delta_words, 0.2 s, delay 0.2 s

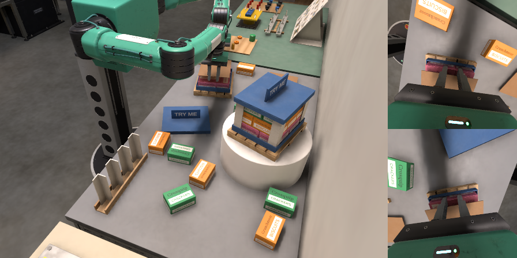R 89 676 1125, -2 100 -2, -99 -2 16, 26. L 121 674 1315, 0 100 3, 99 0 -15, 26. Base. Camera 778, 0 66 75, 100 0 0

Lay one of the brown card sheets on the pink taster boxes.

R away 8 tipaway 1 L left 1 down 1 near 7 tipnear 1 B500500500
